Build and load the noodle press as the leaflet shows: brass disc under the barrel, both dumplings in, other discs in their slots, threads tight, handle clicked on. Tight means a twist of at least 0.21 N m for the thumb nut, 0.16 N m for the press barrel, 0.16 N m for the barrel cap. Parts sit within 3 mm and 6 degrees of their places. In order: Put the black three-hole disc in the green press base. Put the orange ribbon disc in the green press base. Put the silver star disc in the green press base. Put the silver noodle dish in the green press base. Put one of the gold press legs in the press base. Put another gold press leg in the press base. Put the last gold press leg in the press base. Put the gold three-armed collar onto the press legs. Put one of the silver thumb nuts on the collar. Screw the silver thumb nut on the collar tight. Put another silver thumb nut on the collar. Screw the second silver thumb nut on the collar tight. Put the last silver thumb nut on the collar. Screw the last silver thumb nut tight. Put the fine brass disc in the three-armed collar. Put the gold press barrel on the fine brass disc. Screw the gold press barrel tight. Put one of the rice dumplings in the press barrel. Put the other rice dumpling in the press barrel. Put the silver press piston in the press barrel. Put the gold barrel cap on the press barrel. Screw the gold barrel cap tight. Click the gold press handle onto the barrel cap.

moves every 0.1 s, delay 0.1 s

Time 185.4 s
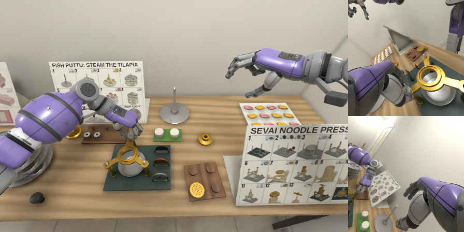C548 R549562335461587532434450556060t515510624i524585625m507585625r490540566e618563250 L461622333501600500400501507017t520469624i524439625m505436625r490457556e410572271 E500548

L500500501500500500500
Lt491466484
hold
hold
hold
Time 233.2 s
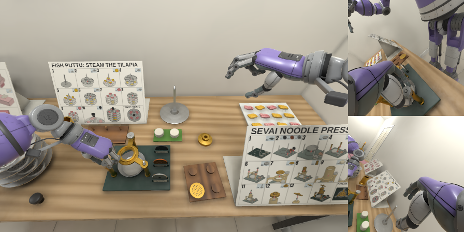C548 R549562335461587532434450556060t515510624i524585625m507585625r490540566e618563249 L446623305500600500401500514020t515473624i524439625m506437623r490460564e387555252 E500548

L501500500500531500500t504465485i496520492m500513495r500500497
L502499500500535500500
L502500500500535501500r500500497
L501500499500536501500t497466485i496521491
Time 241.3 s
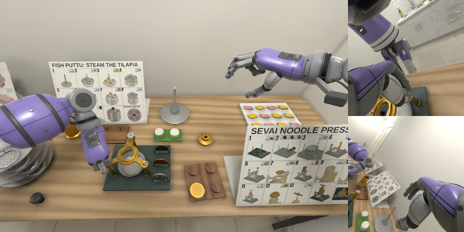C548 R549562335461587532434450556060t515510624i524585625m507585625r490540566e619563250 L443623304498600499455500589009t517468624i522450622m507436625r490456555e399560269 E500548

Lt498501499i500497500
Lt498502500i500497501m500498500
Lt497503500i500497501m500497501
Lt496502500i500497501m500498501
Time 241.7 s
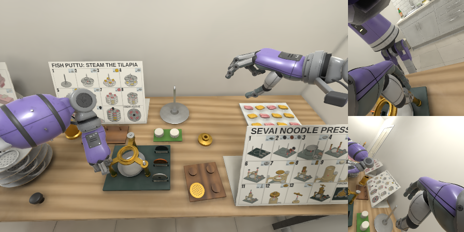C548 R549562335461587532434450556060t515510624i524585625m507585625r490540566e618563250 L443623304498600499455500589016t518471624i522446623m507433625r490456555e399560269 E500548

L502499501t496505500i500489501m500497500r500501503
L504497502t496507500i501484501m500496499r500503506
L504491502500501499500t497507500i501484501r500503506
L502481501t499503500i501493501m499498500r500502506
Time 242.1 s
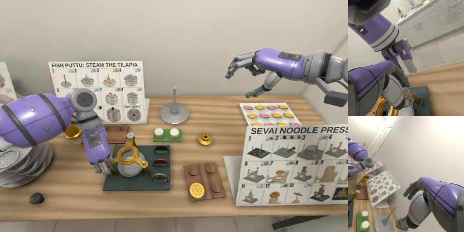C548 R549562335461587532434450556060t515510624i524585625m507585625r490540566e618563250 L444622304499600499455500589029t514476624i523435624m507430625r490458558e399560269 E500548

L498475502500497500500t501500501i500499501r500500505
L494478506500489500500
L490485510500480500500r500500502
L487491514500474500500
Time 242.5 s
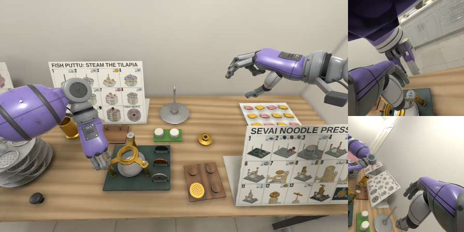C548 R549562335461587532434450556060t515510624i524585625m507585625r490540566e618563250 L443613306500600499447500585036t514479624i523428625m506428625r490459565e396556268 E500548

L485494517500471500500t501500500i500499500
L485495517500470500500
L485495517500469500500m500499500
L485495516500470500500
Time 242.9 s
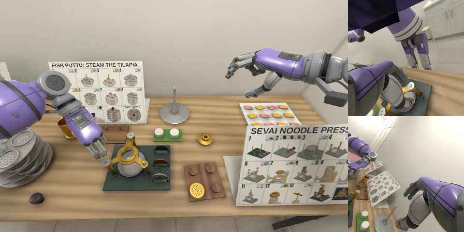C548 R549562335461587532434450556060t515510624i524585625m507585625r490540566e618563249 L438611312500600499420500560036t515479625i523427625m506428625r490460566e393555264 E500548

L484496517501469500500t500501500e489490486
L485496518501469500500e489490486
L484498518501470500500i500499500
L485500517500470499500
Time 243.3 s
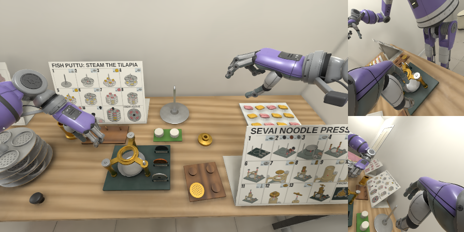C548 R549562335461587532434450556060t515510624i524585625m507585625r490540566e618563250 L431609320500600499401500513038t515480625i523427625m506427625r490460566e388551258 E500548

L485500516501470499500t500501500m500499500
L485502517501469500500
L486504516500470500500
L487505515500470500500
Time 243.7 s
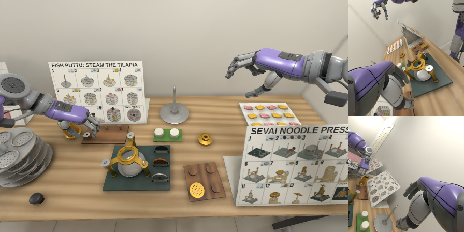C548 R549562335461587532434450556060t515510624i524585625m507585625r490540566e618563250 L424609327501600499405501470039t515480625i523426625m506426625r490460566e385549253 E500548

L488506514500470500500
L488507514501470500500
L488509514501470501500
L488510514500470501500
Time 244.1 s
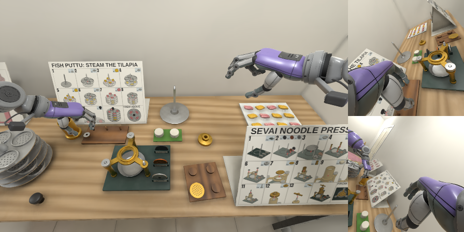C548 R549562335461587532434450556060t515510624i524585625m507585625r490540566e618563250 L420611333502600499423501436039t515480625i523426625m506426625r490460566e384548250 E500548

L488511514500469500500t500501500i500499500
L488511514500469500500e500499501
L488513514500469500500
L488513514501470501500
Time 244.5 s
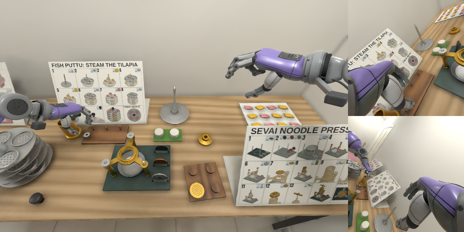C548 R549562335461587532434450556060t515510624i524585625m507585625r490540566e618563249 L414616338501600499458500409040t515481625i523425625m506426625r490460566e384548249 E500548

L489514513500470501500m500499500
L489513514500469501500
L487514515500469501500
L487514515500469501500
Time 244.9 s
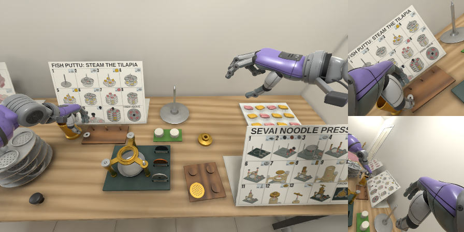C548 R549562335461587532434450556060t515510624i524585625m507585625r490540566e618563250 L409622345501600500506500400041t515481625i523425625m506425625r490460566e387554253 E500548

L488513514500471501500
L489512513500473501500
L492510509500479501500
L496505505500488501500
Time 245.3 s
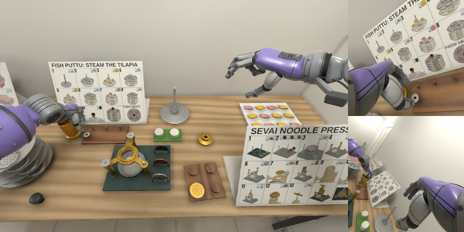C548 R549562335461587532434450556060t515510624i524585625m507585625r490540566e618563249 L404627350501600500541500409041t515481625i523425625m506425625r490460566e391559257 E500548

hold
hold
hold
L499509499
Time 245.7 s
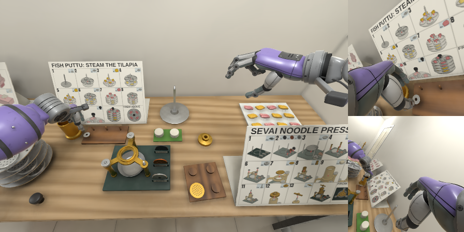C548 R549562335461587532434450556060t515510624i524585625m507585625r490540566e618563250 L403628351501600501550500414041t515481625i523425625m506425625r490460566e393561259 E500548

L497518499
L496526499
L496529499
L497529499e508509504
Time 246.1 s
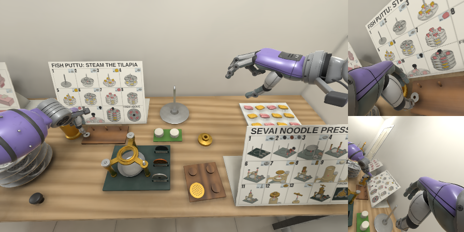C548 R549562335461587532434450556060t515510624i524585625m507585625r490540566e618563249 L402634351500600500550500414041t515481625i523425625m506425625r490460566e395564260 E500548

L498525499
L499519500500500501500
L500517498
L500509499
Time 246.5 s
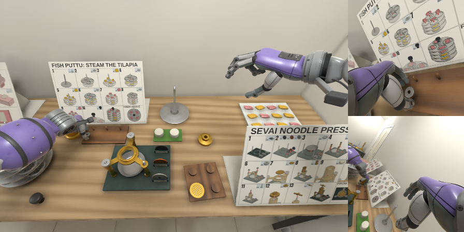C548 R549562335461587532434450556060t515510624i524585625m507585625r490540566e618563250 L401645351500600500550500413041t515481625i523425625m506425625r490460566e398568261 E500548

hold
hold
L500501500t500497500i500502500m500503500
Lt500495500i500504500m500505500
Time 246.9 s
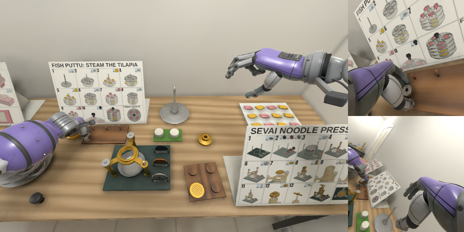C548 R549562335461587532434450556060t515510624i524585625m507585625r490540566e618563250 L401647351500600500550500413041t515481624i523425625m506425625r490460566e399569261 E500548

Lt500495500i500504500
Lt500494500i500504500m500505500
Lt500494500i500504500m500505500
Lt500494500i500504500m500505500
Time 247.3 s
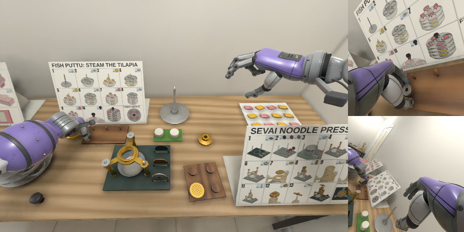C548 R549562335461587532434450556060t515510624i524585625m507585625r490540566e618563250 L401647351500600500550500413032t515478625i523430625m506431625r490460566e399569261 E500548

Lt500493499i500504500m500505500
Lt500493499i500504500m500505500
Lt501493499i500505500m500505500
Lt500499500i501500500m500501500
Lt501493498i500502499m500502498r500500499
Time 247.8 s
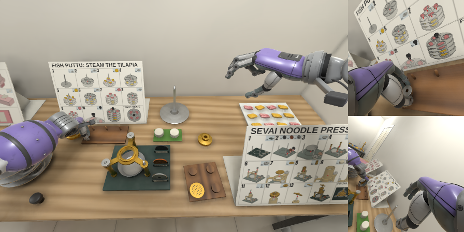C548 R549562335461587532434450556060t515510624i524585625m507585625r490540566e618563250 L401647351500600500550500413023t515474625i524436626m506437626r490460566e399569261 E500548

Lt501487497i499504499m500504498r500500497
Lt502484496i499506498m500506497
Lr500500497
Li499507498m500507497r500500497
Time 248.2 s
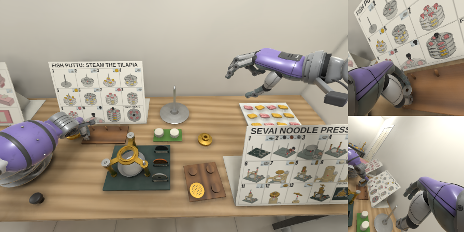C548 R549562335461587532434450556060t515510624i524585625m507585625r490540566e618563250 L401647351500600500550500413021t515472624i524436625m506438625r490460563e399569261 E500548

Lm500507498r500500497
Lr500500497
L500499501
L500491500t501485496r500499497
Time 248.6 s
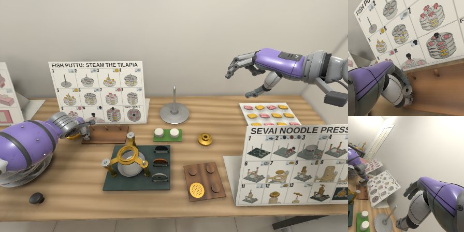C548 R549562335461587532434450556060t515510624i524585625m507585625r490540566e618563250 L401647351500600500550500413021t515472624i524436625m506438625r490460559e399569261 E500548

L501481500
L505473497500503500500
L513471493500508500500i499507498r500499499
L523471486500516500500
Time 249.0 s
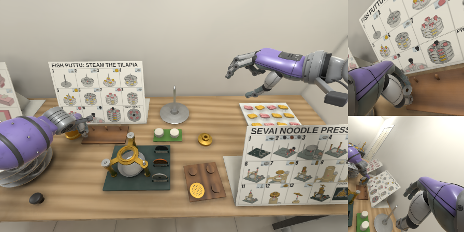C548 R549562335461587532434450556060t515510624i524585625m507585625r490540566e618563250 L404637349500600500546501411020t515472624i524436625m506438625r490459557e395564258 E500548

L532472480499522500500
L538470477499525499500r500499499
L539471476499525499500
L540471476500526499500
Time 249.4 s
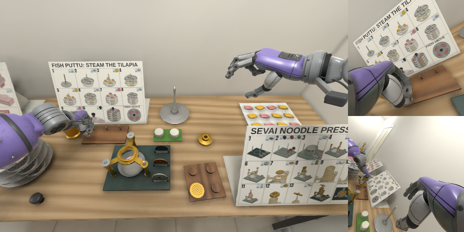C548 R549562335461587532434450556060t515510624i524585625m507585625r490540566e618563250 L419625340499600500514500401020t515472624i524436625m507438625r490457556e388556252 E500548

L539473476500526499500
L542475475499527499500e492482494
L543480474499527500500e495486498
L544485473500527500500
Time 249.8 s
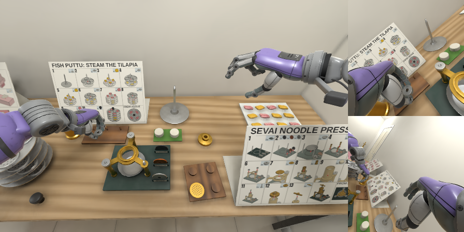C548 R549562335461586532434450556060t515510624i524585625m507585625r490540566e618563250 L436615330499600500476500403020t515472624i524436625m506438625r490457556e384550249 E500548

L545491472499526499500
L546496473499526499500
L548500473499526499500
L547505473499525500500
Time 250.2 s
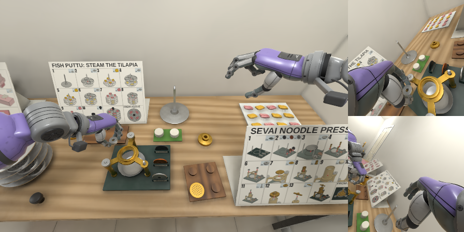C548 R549562335461587532434450556060t515510624i524585625m507585625r490540566e618563250 L453612320500600500445500416020t515472624i524436625m507438625r490457556e385550250 E500548

L545507473500524500500
L541508474500523499500
L534507479499519499500
L527505484499515500500
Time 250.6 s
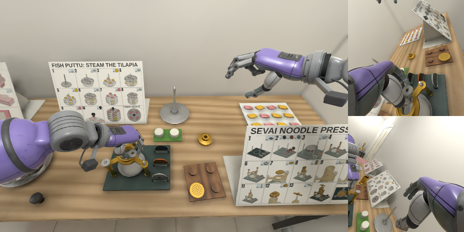C548 R549562335461587532434450556060t515510624i524585625m507585625r490540566e618563250 L470615310500600500421500439020t515472624i524436625m506438625r490457556e388555255 E500548

L519503489500510500500
L510502494500506499500
L503501497
hold
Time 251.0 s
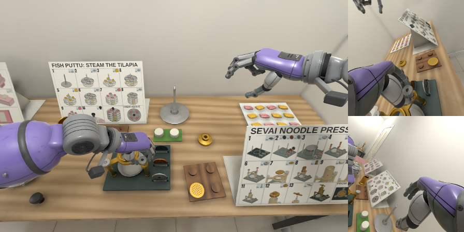C548 R549562335461587532434450556060t515510624i524585625m507585625r490540566e618563250 L477616306500600500413500450020t515472624i524436625m506438625r490457556e391559258 E500548

hold
hold
L500502501
L500504502
L501506502500499500500
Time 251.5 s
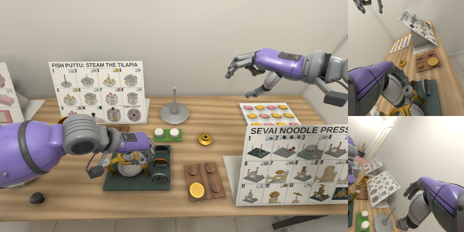C548 R549562335461587532434450556060t515510624i524585625m507585625r490540566e618563250 L477617306500600500414500450020t515472624i524436625m506438625r490457556e392559258 E500548

L501506502
L500505502
L499505502
L500506501
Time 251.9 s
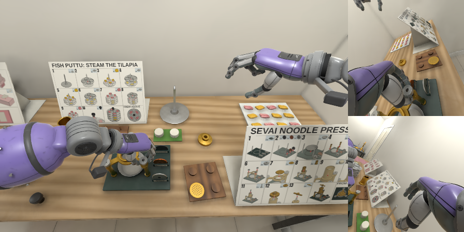C548 R549562335461587532434450556060t515510624i524585625m507585625r490540566e618563250 L477619307500600500414500449020t515472624i524436625m506438625r490457556e392560259 E500548

L500506500
L500506500
L500506500
L500505500
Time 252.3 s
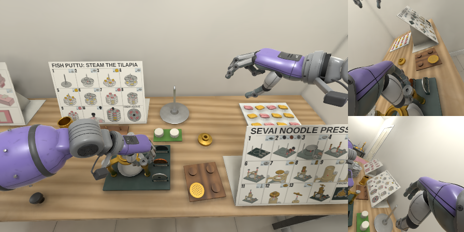C548 R549562335461587532434450556060t515510624i524585625m507585625r490540566e618563250 L477622307500600500414500449020t515472624i524436625m506438625r490457556e393561258 E500548

L500500500
hold
hold
hold
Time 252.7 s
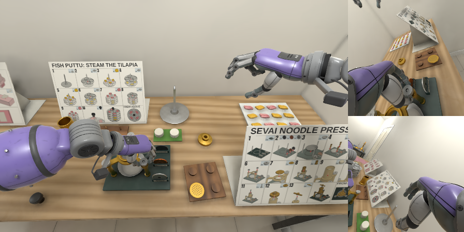C548 R549562335461587532434450556060t515510624i524585625m507585625r490540566e618563250 L477622307500600500414500449020t515472624i524436625m506438625r490457556e393561258 E500548

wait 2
L500501499500518501500
L500501500500536501500t502479494i498511497m499510496r500500501
L500501500500546500500t503474491i498514496m499513494
L499500500500549500500t503473490
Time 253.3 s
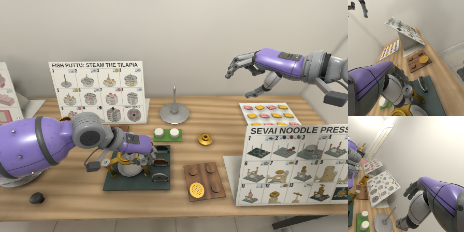C548 R549563335461587532434450556060t515510624i524585625m507585625r490540566e618563250 L477622307499600500401499489019t516471624i524436625m506439625r490457556e395559265 E500548

L499501500499551500500t502475491
L500501500499553500500t502477492m500512495r500500499e529502534
L499501499500554500500t501478493
L499501499500554501500t501479494i497513496m500510496
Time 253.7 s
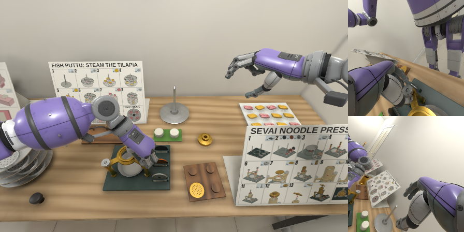C548 R549563335461587532434450556060t515510624i524585625m507585625r490540566e618563249 L478622307501600500419500559019t515471624i524436625m506438625r490457556e406559277 E500548

L499501500500555501500t501481494i497512496
L499501500500555501500t502482494i498511496m500509496e539492530
L498501501500542501500t502483495i499510497
L498501501500521501500
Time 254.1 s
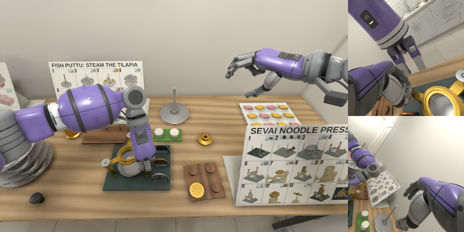C548 R549562335461587532434450556060t515510624i524585625m507585625r490540566e618563250 L478622307500600500475500597019t515471624i524436625m506438625r490457555e418559287 E500548

Lt502481495i498512497m500510496
Lt502481494
hold
L500500500500500500500i498511496
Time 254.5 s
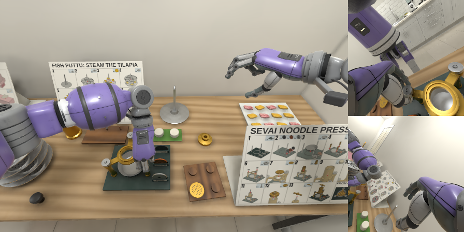C548 R549563335461587532434450556060t515510624i524585625m507585625r490540566e618563250 L478622307500600499485501599019t514471624i524436626m506438625r490457555e422558290 E500548

hold
hold
hold
L500500500500500500500
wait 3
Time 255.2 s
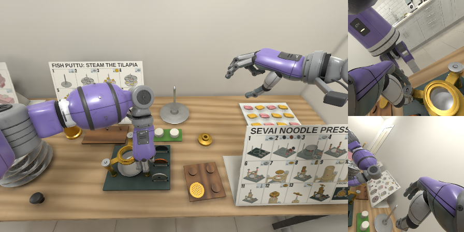C548 R549563335461587532434450556060t515510624i524585625m507585625r490540566e618563250 L478622306500600499486501599019t515472624i524436625m506438625r490457555e422558290 E500548

L499501501501499500500t502486496i499508497m500507497
L498501501501498500500t500496499i500502499m500502499
L497500500501498500500t500501500i500499500m500499500
L497500499501495501500t500502500m500499500
L498500499500476501500t501502500i500498500m500499500
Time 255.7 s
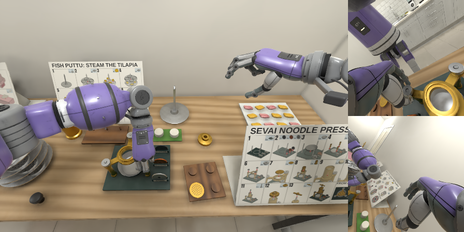C548 R549563335461587532434450556060t515510624i524585625m507585625r490540566e618563250 L478622306500600500482500598023t514474624i524434625m506436626r490457555e421558289 E500548

L499500500500455500500t501502500i500497500m500498500
L499500500500443499500t501505500i500494500m500493500r500501502e459501470
L499500500501442499500t500505500i500494500m500490499r500501505
L500500500501440500500m500493499r500501505
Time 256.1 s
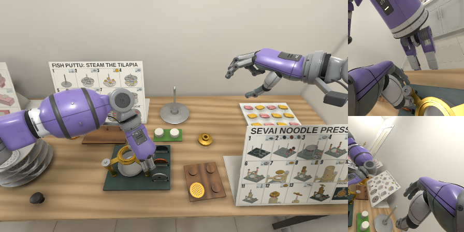C548 R549562335461586532434450556060t515510624i524585625m507585625r490540566e618563250 L477622307499600500422499563034t515478624i524429625m506429625r490458558e407559279 E500548

L501500500500441499500m500498500r500501506
L500499500500444499500r500501505
L500499499501447499500r500501504
L502499499501450499500e486513467
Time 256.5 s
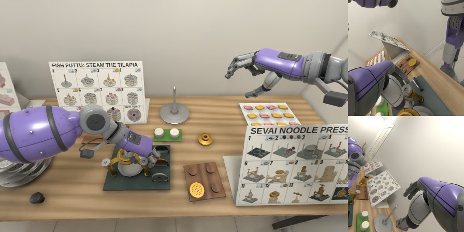C548 R549563335461586532434450556060t515510624i524585625m507585625r490540566e618563250 L477622307498600499400498496038t515480624i524427625m506427625r490459564e397558268 E500548

L502499499501450498500r500500501e496532463
L501500500501448499500r500500501e505541464
L500500500501445500500
L500498502502442500500
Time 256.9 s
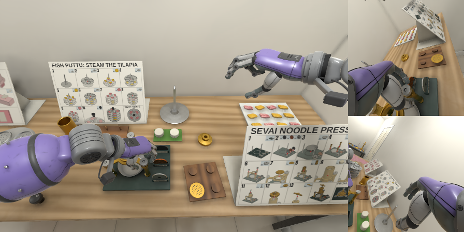C548 R549562335461587532434450556060t515510624i524585625m507585625r490540566e618563250 L477622306499600499428498430038t515480624i524427625m506427625r490460566e394568254 E500548

L501499502502441500500
L501499501502440500500
L500499500502441500500
L500499499501452501500t500495500i500504500m500505500
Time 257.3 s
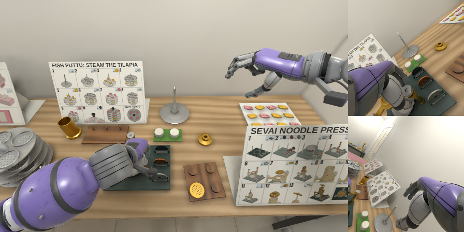C548 R549563335461587532434450556060t515510624i524585625m507585625r490540566e618563250 L477622306500600500503500400038t515480624i524427625m506427625r490460566e408586249 E500548

L501499499500473501500t500489500i500510500m500511500
Lt501496499i499502500m500502499
L499500500500500501500t502485496i499507498m500507497r500500498
L500500501500512500500t503472490i498513496m500512495r500500497
